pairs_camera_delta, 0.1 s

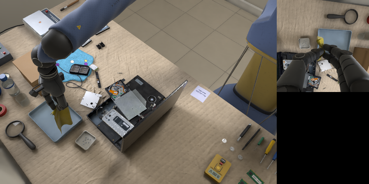R -322 53 960, -9 64 77, -74 -56 38, 0, tips 0 -9 177, 15 8 179, -15 9 179. Camera 1009, 0 -55 -83

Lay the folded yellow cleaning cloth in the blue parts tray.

position x=-1 y=+2 z=+4 grip=+1 thumb thumb_x=+0 thumb_y=+11 thumb_z=-5 index index_x=+0 index_y=-11 index_z=-4 middle middle_x=+0 middle_y=-8 middle_z=-4
